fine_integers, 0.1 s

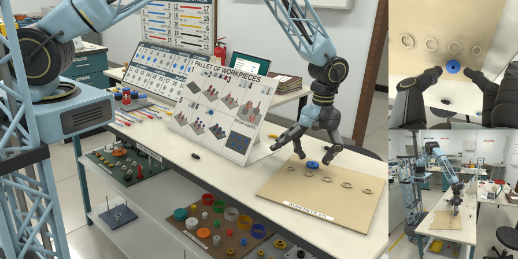R 645 -479 50, 0 1 -100, -20 98 1, 49, tips 0 -38 176, 30 122 159, 0 35 178, -30 124 157. Base. Camera -310 -841 566, 68 62 -41, 67 -74 -1
64520,-47918,4971,-3211,31235,141,4907,0,-3757,17617,3034,12249,15901,0,3480,17819,-3034,12407,15743,0,0,0

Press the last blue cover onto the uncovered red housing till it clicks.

64388,-47925,4449,-3209,31234,139,4944,0,-3848,17609,3034,12571,15583,0,3562,17811,-3034,12434,15718,16,-10,-2
